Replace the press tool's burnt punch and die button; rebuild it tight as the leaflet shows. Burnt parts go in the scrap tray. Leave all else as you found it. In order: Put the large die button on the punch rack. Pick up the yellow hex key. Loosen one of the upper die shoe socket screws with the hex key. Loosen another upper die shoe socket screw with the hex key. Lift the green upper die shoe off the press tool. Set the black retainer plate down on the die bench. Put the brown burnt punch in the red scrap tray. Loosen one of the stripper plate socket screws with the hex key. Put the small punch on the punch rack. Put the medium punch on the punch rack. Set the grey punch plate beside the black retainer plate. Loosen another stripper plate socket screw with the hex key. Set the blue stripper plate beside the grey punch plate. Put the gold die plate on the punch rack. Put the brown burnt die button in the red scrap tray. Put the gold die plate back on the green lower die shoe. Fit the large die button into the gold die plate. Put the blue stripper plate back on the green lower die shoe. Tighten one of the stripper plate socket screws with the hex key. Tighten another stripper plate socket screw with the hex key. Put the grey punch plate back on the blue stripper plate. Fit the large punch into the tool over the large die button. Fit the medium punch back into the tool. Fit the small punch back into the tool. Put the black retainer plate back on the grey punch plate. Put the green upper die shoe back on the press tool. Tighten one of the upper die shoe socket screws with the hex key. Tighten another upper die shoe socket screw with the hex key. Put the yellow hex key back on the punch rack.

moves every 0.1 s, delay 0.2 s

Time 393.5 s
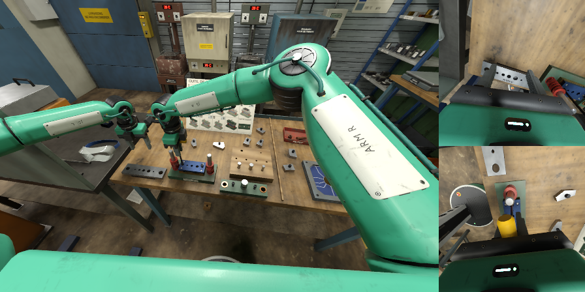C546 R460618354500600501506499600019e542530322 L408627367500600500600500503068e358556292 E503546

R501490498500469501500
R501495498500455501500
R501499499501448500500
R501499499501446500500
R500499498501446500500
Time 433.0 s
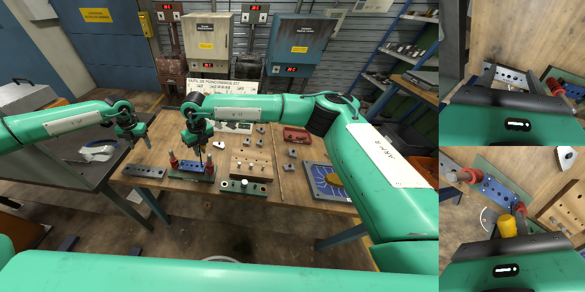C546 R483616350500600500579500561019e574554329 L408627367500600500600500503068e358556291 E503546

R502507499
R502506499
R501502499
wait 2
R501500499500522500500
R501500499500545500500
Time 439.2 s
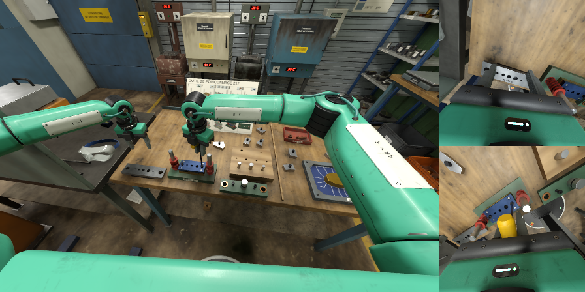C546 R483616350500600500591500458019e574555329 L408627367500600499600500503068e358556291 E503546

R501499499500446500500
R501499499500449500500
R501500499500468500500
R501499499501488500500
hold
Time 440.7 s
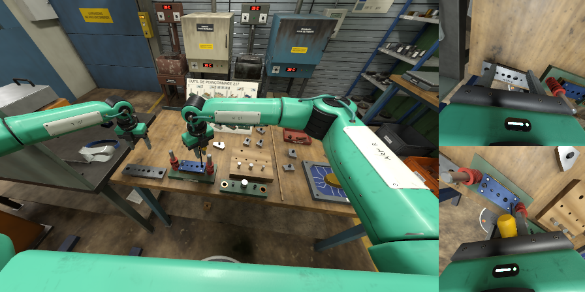C546 R483619350500600501579500561019e574557329 L408628367500600500600500503068e358556291 E503546

R500500499500554499500
R500500499500556500500
R501500500500556500500
R501500500500556500500
R501500500500556500500
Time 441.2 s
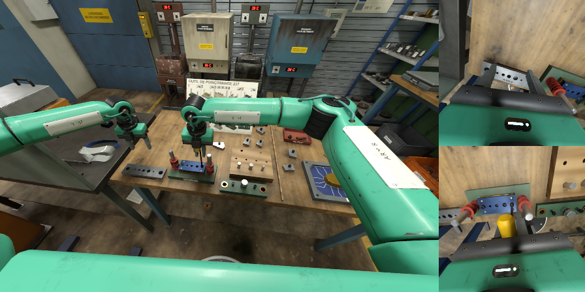C546 R483619350500600500599500483019e573557329 L408628367500600500600500503068e358556292 E503546

R501500500500556500500
R501500500500555500500
R501500499500555500500
R501500499500555500500
R501500499500556500500e499498500
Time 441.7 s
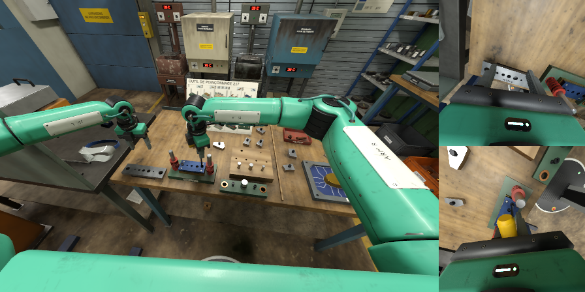C546 R483619350500600500536500407019e573557329 L408628367500600500600500503068e358556291 E503546

R501500499500556500500
R500500499500555500500
R500500499500555500500
R500500499500556500500
R500500499500556500500
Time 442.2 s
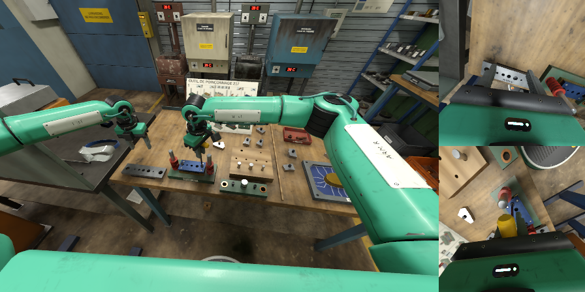C546 R483618350500600500439500421019e573555329 L408627367500600500600500503068e358556291 E503546

R500500499500555500500
R500500499500556501500
R500500500500556501500
R501500500500555500500
R501500499500555499500
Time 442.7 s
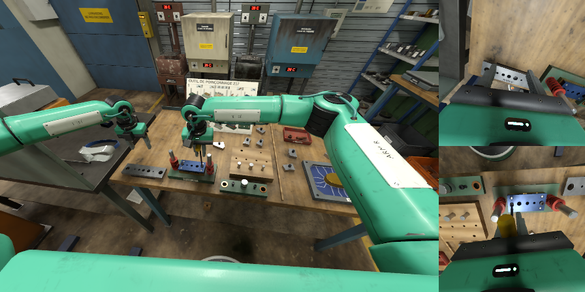C546 R483619350500600500401500512019e573554329 L408627367500600500600500503068e358556291 E503546

R501500499500555499500
R501500499500556500500
R501500499500556500500
R501500499500552500500e498496500
R501500499500532500500
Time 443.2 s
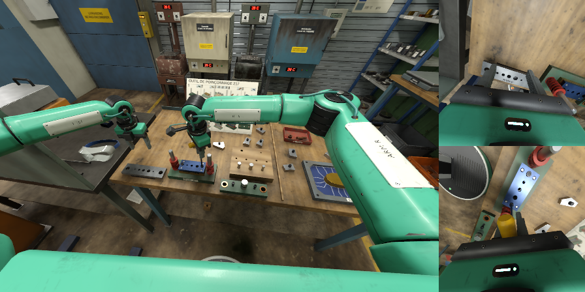C546 R483619350499600500459500591019e573553329 L408627367500600499600500503068e358556291 E503546

R501500499500512500500
hold
hold
R501495499500494500500
R501490499500485500500
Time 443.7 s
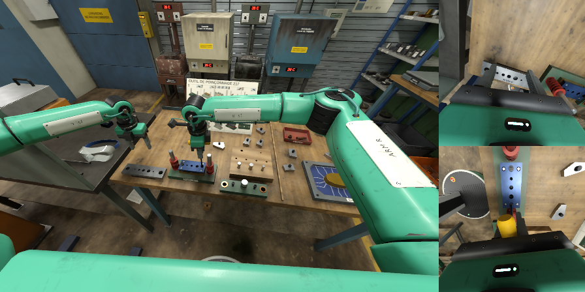C546 R483619350500600500497500600019e573552329 L408627367500600499600500503068e358556291 E503546

R501490499500469500500
R501495498501454501500
R501498498501447501500
R501499498501447500500
R501500499501446500500
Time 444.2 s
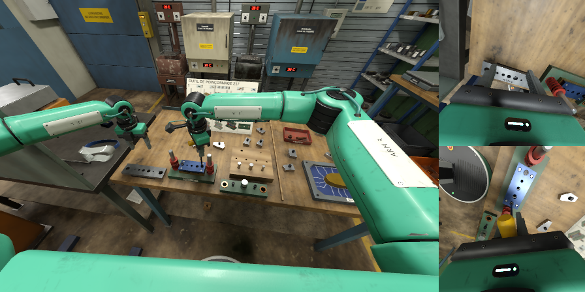C546 R483616350499600500447500585019e574551329 L408627367500600500600500503068e358556291 E503546

R501500499501446500500
R501499498500445501500
R501498498500446501500
R501499499501446501500
R501499499501445500500
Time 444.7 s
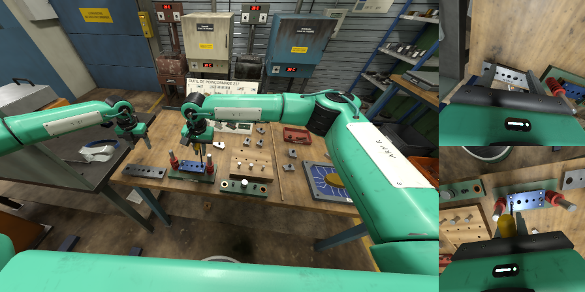C546 R483616350500600500400500501019e574553329 L408627367500600500600500503068e358556291 E503546

R501499499501445500500
R501499499501446501500
R501499499501446501500
R501499499500445500500
R501499498500445500500e498499500
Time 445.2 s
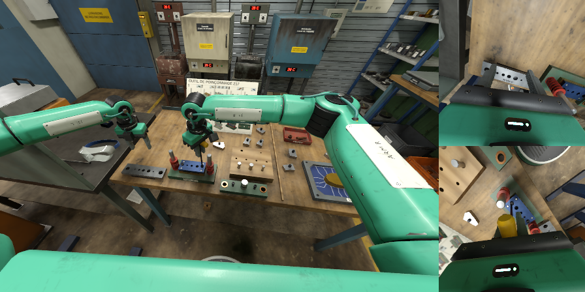C546 R483616350499600501445500416019e574555329 L408627367500600499600500503068e358556291 E503546

R501499498501446500500
R501499499501446501500
R501499499500446501500
R502499499500446500500
R501499499501445500500
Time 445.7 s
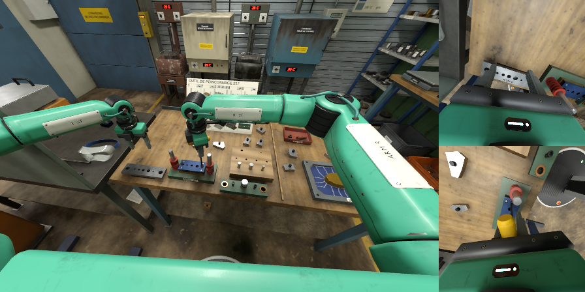C546 R483616350499600500542500409019e574555329 L408627367500600500600500503068e358556291 E503546

R500499499501446500500
R501499498501446500500
R501499499500446501500
R501499499500445501500
R501499499501445500500
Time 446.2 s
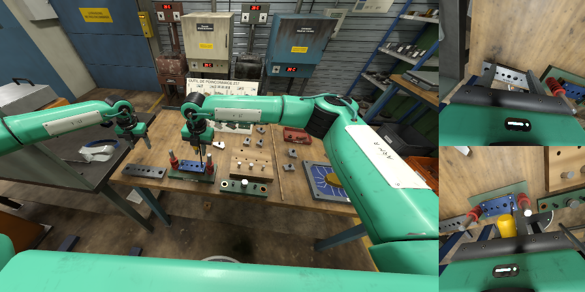C546 R483616350500600500599500487019e574556329 L408627367500600500600500503068e358556291 E503546

R501499499501449500500
R501499499500468500500
hold
hold
R501499498501500500500
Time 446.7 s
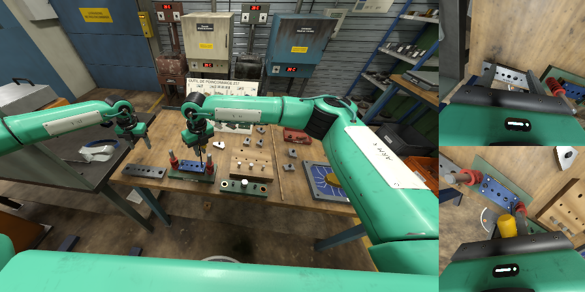C546 R483616350500600500579500561019e574557329 L408627367500600499600500503068e358556291 E503546

hold
hold
R501503499
R501507499
R501506499
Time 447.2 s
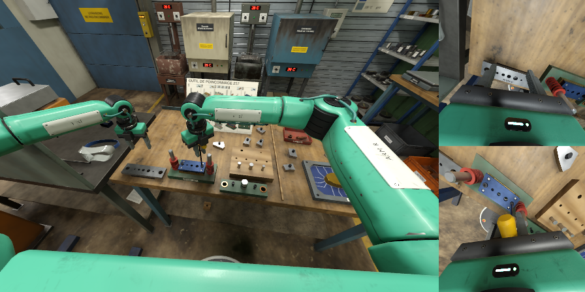C546 R483616350500600501579500561019e574557329 L408627367500600500600500503068e358556291 E503546

hold
hold
R501500499500522500500
R501500499499545500500e499499500
R501500500499555500500
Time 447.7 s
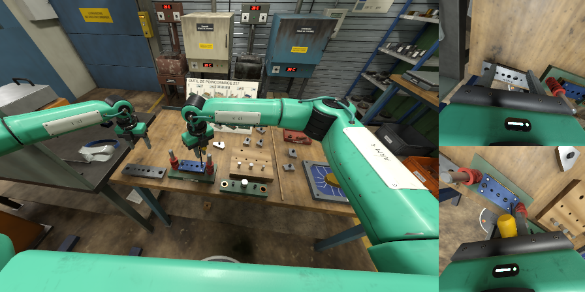C546 R483618350500600501581500559019e574558329 L408627367500600500600500503068e358556291 E503546

R501500500500556500500
R501500499500556500500
R501500500500556500500
R501500500500555500500
R501500500500555500500
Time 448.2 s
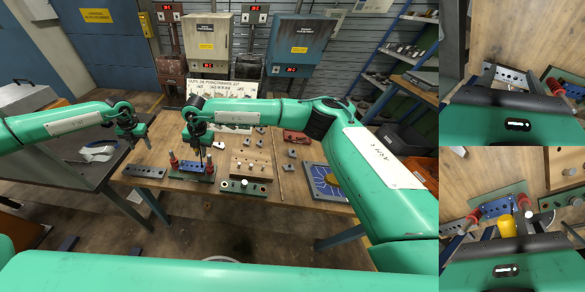C546 R483619350500600500593500462019e574558329 L408628367500600499600500503068e358556292 E503546

R501500500501556500500
R501500499500555499500
R501500499500555499500
R501500499500556500500
R501500499500556500500
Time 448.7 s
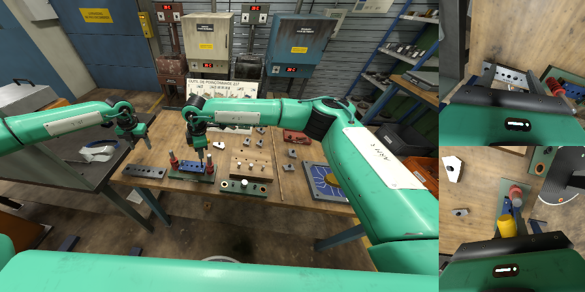C546 R483619350500600500516500401019e574558329 L408628367500600500600500503068e358556291 E503546

R501500499500555500500
R500500499500555500500
R500500499500556500500
R500500499500556500500
R500500499500555500500e499499500
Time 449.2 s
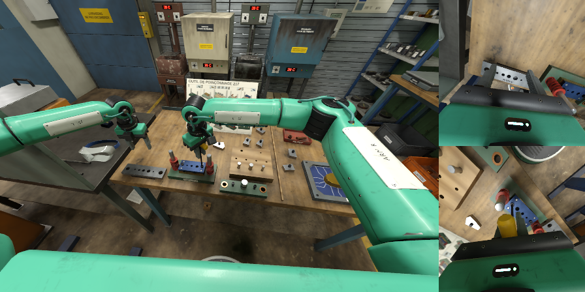C546 R483619350500600500424500435019e573558329 L408628367500600500600500503068e358556291 E503546

R500500500500555500500
R501500500500556500500
R501500500501556500500
R501500500501556500500
R501500500500555500500
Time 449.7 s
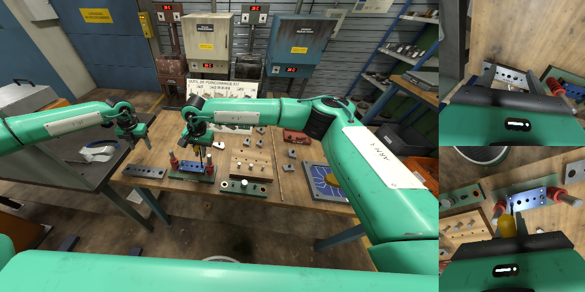C546 R483619350500600499405500532019e573557329 L408628367500600500600500503068e358556292 E503546

R501500499500555500500
R501500499500555500500
R501500499500552500500
R501500499500533500500
R501500499500512500500
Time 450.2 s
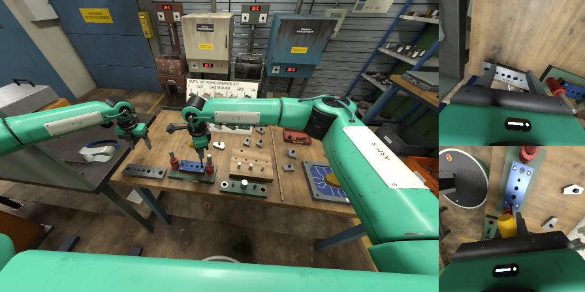C546 R483620350500600500477500597019e574557329 L408628367500600499600500503068e358556292 E503546

hold
hold
R501495499500494500500
R501490498500486500500
R501490498501469500500
